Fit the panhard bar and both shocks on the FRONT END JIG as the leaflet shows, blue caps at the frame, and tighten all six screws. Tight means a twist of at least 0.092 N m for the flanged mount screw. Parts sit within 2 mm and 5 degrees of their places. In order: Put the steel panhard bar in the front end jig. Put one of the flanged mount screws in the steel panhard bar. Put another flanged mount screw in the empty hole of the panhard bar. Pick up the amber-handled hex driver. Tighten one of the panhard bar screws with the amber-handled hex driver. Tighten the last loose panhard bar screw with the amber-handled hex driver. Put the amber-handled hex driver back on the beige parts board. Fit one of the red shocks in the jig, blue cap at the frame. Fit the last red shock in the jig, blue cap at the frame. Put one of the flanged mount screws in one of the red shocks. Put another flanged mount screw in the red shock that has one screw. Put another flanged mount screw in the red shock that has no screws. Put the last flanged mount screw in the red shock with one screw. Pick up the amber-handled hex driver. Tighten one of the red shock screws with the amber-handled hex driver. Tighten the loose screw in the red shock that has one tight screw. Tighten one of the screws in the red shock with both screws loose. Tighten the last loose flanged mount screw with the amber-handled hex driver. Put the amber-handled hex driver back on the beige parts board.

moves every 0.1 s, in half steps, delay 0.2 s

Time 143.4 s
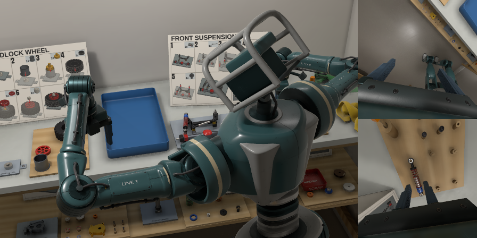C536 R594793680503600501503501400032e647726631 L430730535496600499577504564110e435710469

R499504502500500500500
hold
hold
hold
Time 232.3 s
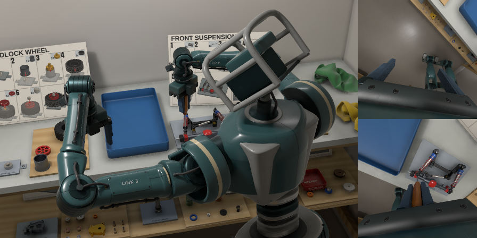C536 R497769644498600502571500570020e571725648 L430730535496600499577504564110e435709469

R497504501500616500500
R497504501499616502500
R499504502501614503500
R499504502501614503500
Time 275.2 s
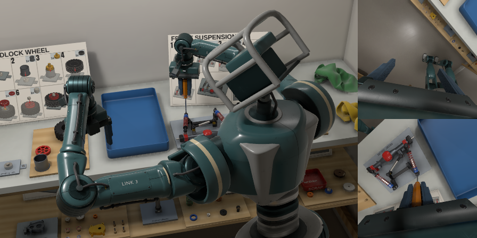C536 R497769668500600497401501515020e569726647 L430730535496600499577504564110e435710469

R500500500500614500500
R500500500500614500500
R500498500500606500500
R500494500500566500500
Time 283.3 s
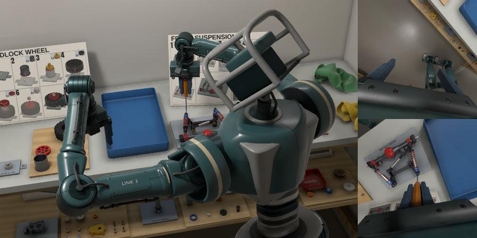C536 R498768668501600497400501494020e569725647 L430730535496600499577504564110e435709469

R500500500500398500500
R500500500500438500500
R500500500500478500500
hold
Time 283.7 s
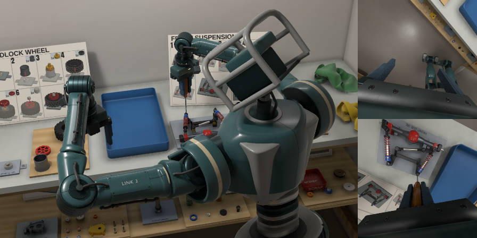C536 R499768668503600499435501424020e569724647 L430730535496600499577504564110e435709469

hold
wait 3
R498506499
R497510498500506500500
R499508497500546500500
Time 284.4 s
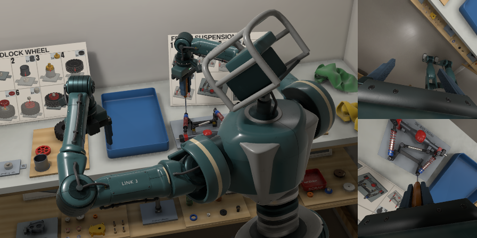C536 R499768668503600499443501418020e569724647 L430730535496600499577504564110e435709469

R499504497500590500500
R498502499500608500500
R498502499500612500500
R498502499499612502500
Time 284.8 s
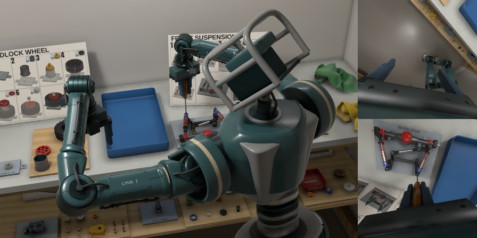C536 R498769667502600498413501451020e569725647 L430730535496600499577504564110e435709469

R498502499499612502500
R498502499499614502500
R498502499499614502500
R498502499499612502500
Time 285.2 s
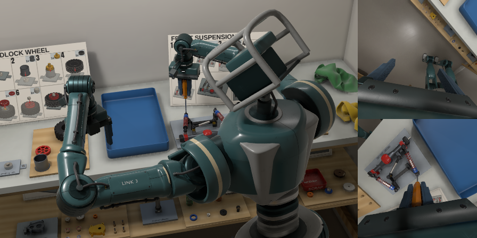C536 R497769668501600498403501523020e569726647 L430730535496600499577504564110e435709469

R498502499499606502500
R500502500499568502500
hold
hold
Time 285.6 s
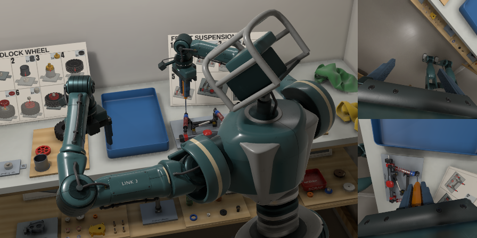C536 R496769669498600498451501587021e568727647 L430730535496600499577504564110e435709469

hold
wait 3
R503502499498486499500
R503500499498470499500
R503490499500476500500
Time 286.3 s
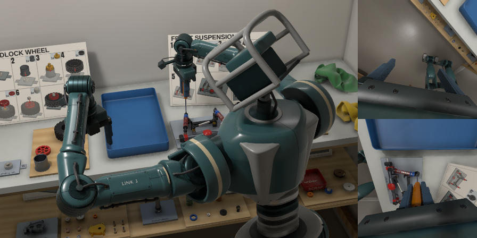C536 R496769669498600498460500592020e568727647 L430730535496600499577504564110e435709469

R502480501500488500500
R506472501498476499500
R512474500500452500500
R519484504500426500500
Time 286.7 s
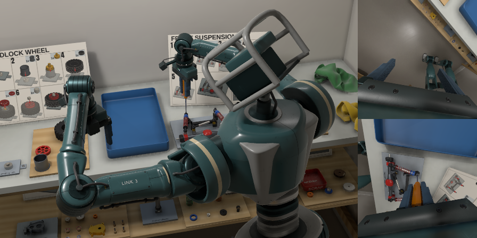C536 R496768669498600498446501584020e569726647 L430730535496600499577504564110e435710469

R525488505500406500500
R527490505500394500500
R527492505500390500500
R526494507500388500500
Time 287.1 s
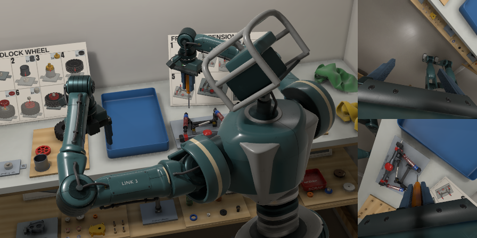C536 R500764669499600497411501546020e572724648 L430730535496600499577504564110e435709469

R526496507500386500500
R527496505500388500500
R527498505500388500500
R527498505500386500500
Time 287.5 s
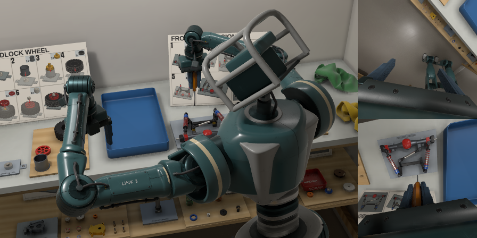C536 R507762669502600498407501463020e578723650 L430730535496600499577504564110e435709469

R527498505500386500500
R527498505500388500500
R527500505500386500500
R527500505498388499500
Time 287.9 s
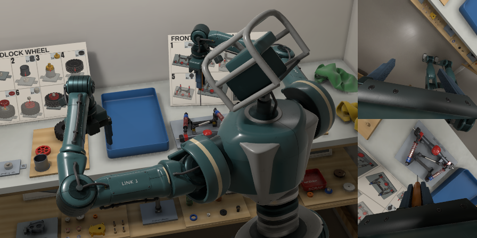C536 R515762671503600500467501406020e584723651 L430730535496600499577504564110e435709469

R529502506498388499500
R526502507500386500500
R526504507500388500500
R526506504500394500500
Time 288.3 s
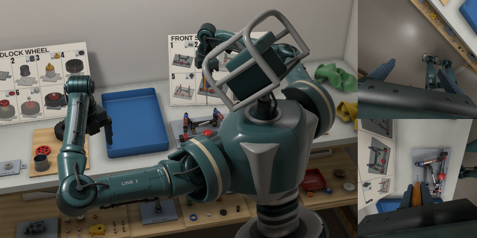C536 R521762673502600502540500408020e590722651 L430730535496600499577504564110e435709469

R525508505500404500500
R520510505500420500500
R514512504500440500500
R508514502500466500500
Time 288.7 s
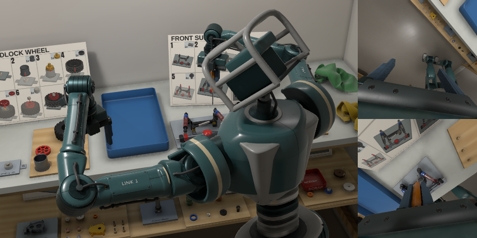C536 R527763676500600503597501474020e595723651 L430730535496600499577504564110e435709469

R503516499500486500500
R500510500
R500504500
R500500500
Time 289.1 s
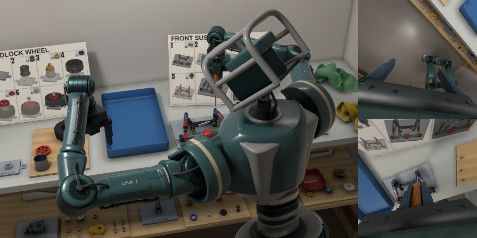C536 R529766677499600503600501504020e598724651 L430730535496600499577504564110e435709469

hold
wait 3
R499508502
R499516502500508500500
R500514500500548500500
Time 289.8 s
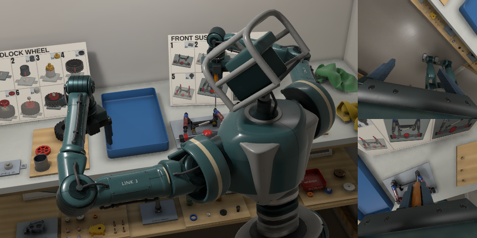C536 R529767677499600503600501504020e598725651 L430730535496600499577504564110e435709469

R500506500500590500500
R500504500500608500500
R500504500500614500500
R500502500500614500500
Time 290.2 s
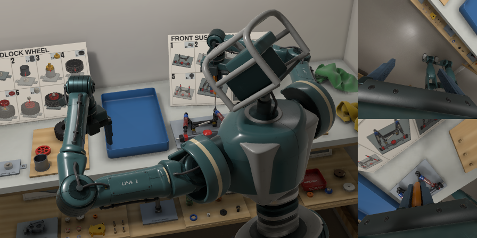C536 R529769676500600503591501460020e598726651 L430730534496600499577504564110e435709469

R502502501500614500500
R502504501500614500500
R500504500500614500500
R500504500500614500500
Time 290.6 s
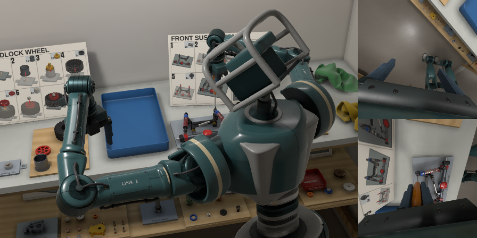C536 R530769675502600502539501408020e598727651 L430730535496600499577504564110e435709469

R500504500500614500500
R500504500501614498500
R500504500501612498500
R500504500500614500500
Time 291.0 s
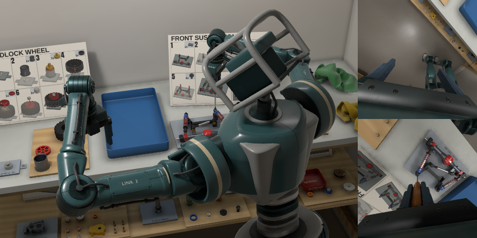C536 R529769673503600499455500410020e598728651 L430730534496600499577504564110e435709469

R500504500500614500500
R500504500500614500500
R500504500501612498500
R500504500501614498500
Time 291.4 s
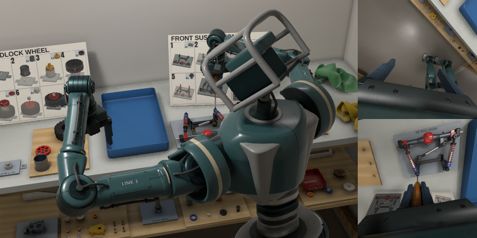C536 R527769673501600497401501486020e597729651 L430730534496600499577504564110e435709469

R502504501500614500500
R501504503500614500500e500500500
R501504503498614499500
R502504501498614499500
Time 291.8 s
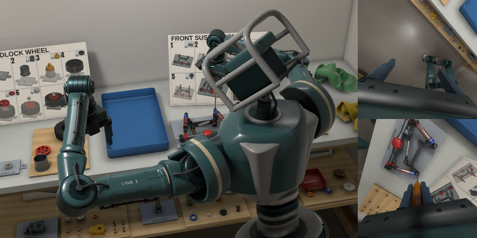C536 R526769674499600497418500557020e597730651 L430730534496600499577504564110e435709469

R502502501501606498500
R500498500501564498500
R500492500498514499500
R500490500500456500500
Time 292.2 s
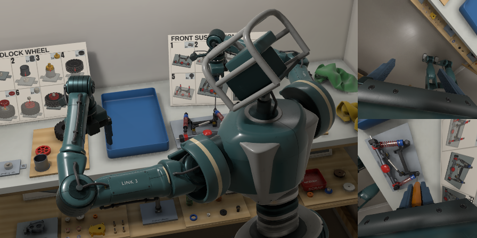C536 R526769676497600499494501600020e597730651 L430730535496600499577504564110e435709469

R501490498500410500500
R501496498501390498500
R502502501500386500500
R502502501500386500500
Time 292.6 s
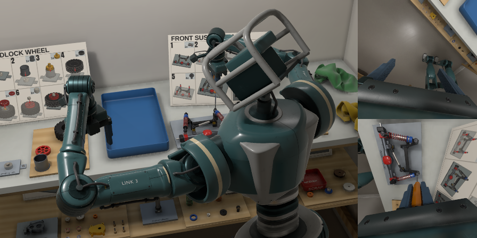C536 R525767675498600498454501589020e596729651 L430730534496600499577504564110e435709469

R502498501500388500500
R500498500500386500500
R500500500500386500500
R500500500500386500500
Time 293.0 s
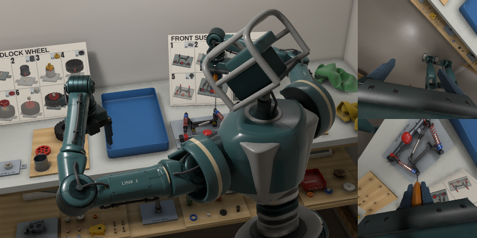C536 R526767674500600497406501533020e597729651 L430730535496600499577504564110e435709469

R500500500500386500500
R502500501499386502500
R502500501499384502500
R502500501500386500500
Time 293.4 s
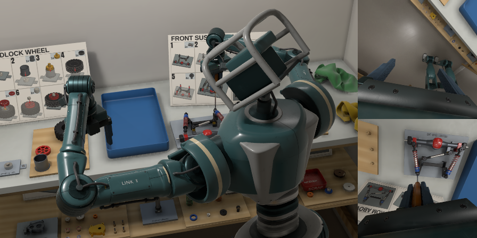C536 R528768673503600498419501441020e597728651 L430730535496600499577504564110e435709469

R500500500500386500500
R500500500500386500500
R500500500500388500500
R499500502500388500500
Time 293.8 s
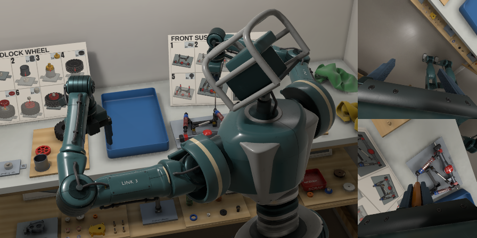C536 R530768674503600500494501400020e597727651 L430730535496600499577504564110e435709469

R499498502500386500500
R497498501500384500500
R498500499500384500500
R500502500500386500500
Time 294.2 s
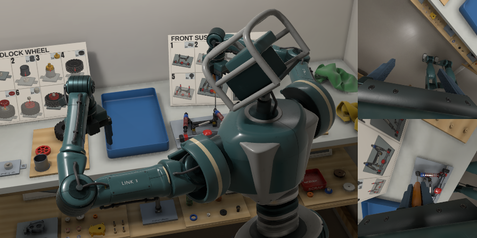C536 R530767676502600503563501422020e597726651 L430730535496600499577504564110e435709469

R500500500500386500500
R500500500500386500500
R501500498500386500500
R501500498498386499500
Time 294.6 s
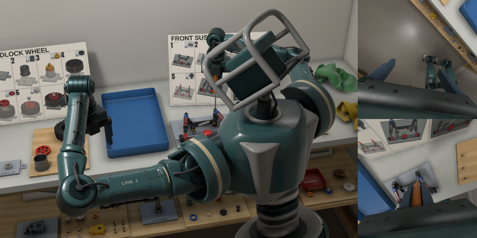C536 R529768677499600503600501498020e597726651 L430730535496600499577504564110e435709469

R498500499498394499500
R498500499500434500500
hold
hold
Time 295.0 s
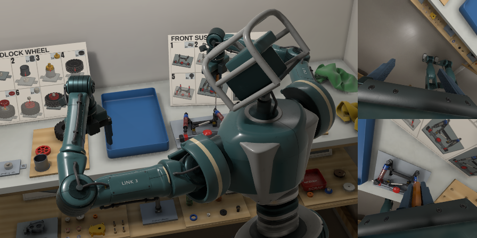C536 R527768677497600501564501577020e597726651 L430730535496600499577504564110e435709469

R500500500500500500500
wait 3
R500506500
R499510502500508500500
R499508502500546500500
R499508502500590500500
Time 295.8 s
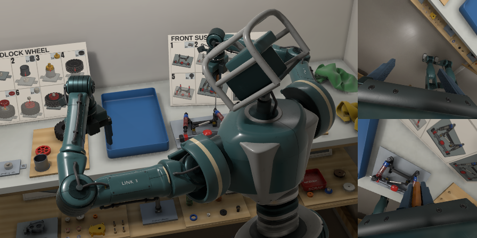C536 R527768677497600501560501580020e598726651 L430730535496600499577504564110e435709469

R499506502500612500500
R499506502500614500500e503500499
R499506502502616501500
R500506500502616501500
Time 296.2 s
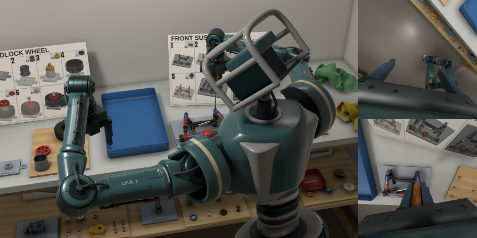C536 R528768677499600502593501536020e597726651 L430730534496600499577504564110e435709469

R500504500500614500500
R500502500500614500500
R500502500500614500500
R500502500502614501500
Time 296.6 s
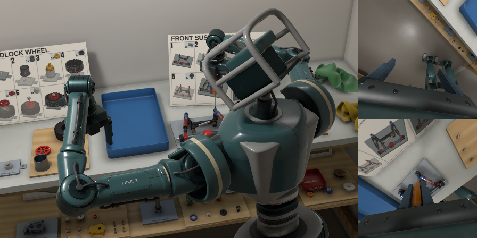C536 R529769676501600503588501452020e597727651 L430730535496600499577504564110e435709469

R500502500502614501500
R499502502501614503500
R499502502499614502500
R499502502500614500500e503500499
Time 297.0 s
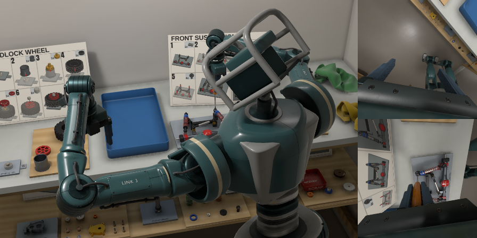C536 R530769674503600502520501402020e597728651 L430730534496600499577504564110e435709469

R500502500503612499500
R500502500502614501500
R499502502502614501500
R499502502500614500500
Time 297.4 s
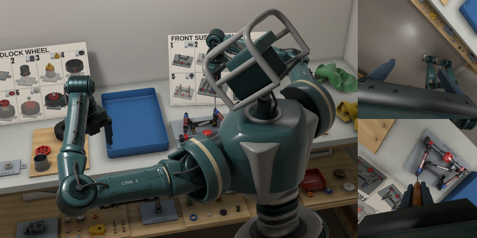C536 R528769673503600499439501421020e597728651 L430730534496600499577504564110e435709469

R499502502500614500500
R500502500503614499500
R498502499503614499500
R499502502500614500500
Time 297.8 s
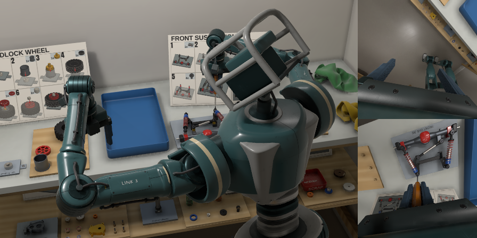C536 R527769673501600496400501495020e597729651 L430730534496600499577504564110e435709469

R499502502500614500500e497500501
R499502502500616500500
R499502502500616500500
R499500502500606500500
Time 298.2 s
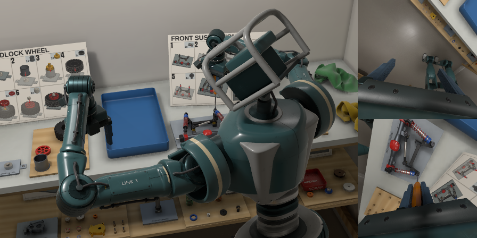C536 R525769675499600497431501573020e596730651 L430730535496600499577504564110e435709469

R500494500500566500500
R500490500500516500500
R500490500500456500500
R500490500502408501500
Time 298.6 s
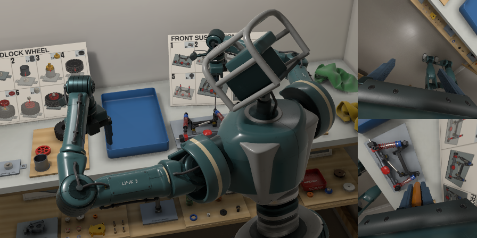C536 R525769676497600499496501600020e596731651 L430730535496600499577504564110e435709469

R501498498500388500500
R500500500500386500500
R500500500500386500500
R501500498500388500500
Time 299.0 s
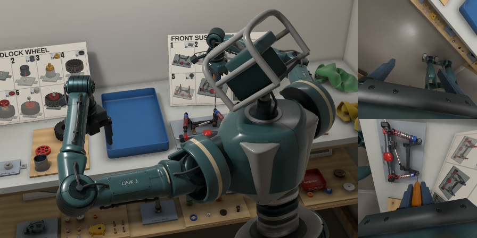C536 R525767675498600498453501588020e596730651 L430730534496600499577504564110e435709469

R500500500500386500500
R502500501502386501500
R502500501502388501500
R502500501500386500500
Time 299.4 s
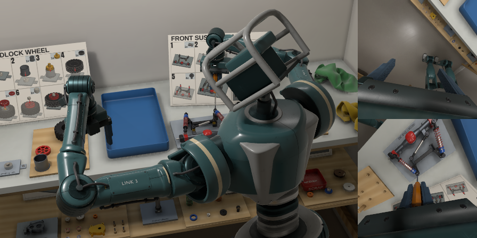C536 R526767673501600497401501511020e596729651 L430730535496600499577504564110e435709469

R502498501500386500500
R500498500500386500500
R500500500500384500500
R500502500500386500500
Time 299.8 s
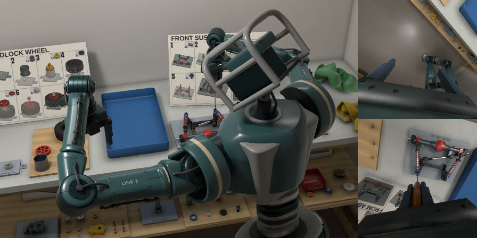C536 R528767673503600499426501432020e597728651 L430730535496600499577504564110e435709469

R499500502500386500500
R499500502500386500500
R499500502500386500500
R500500500500386500500
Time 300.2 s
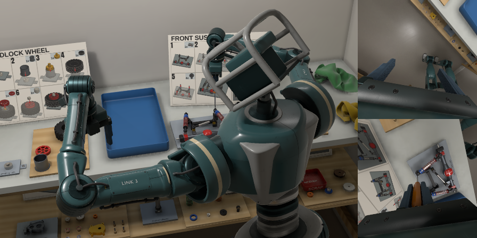C536 R529767674503600501504501400020e597727651 L430730535496600499577504564110e435709469

R500500500500386500500
R500500500500386500500
R498500499500388500500
R498500499500386500500
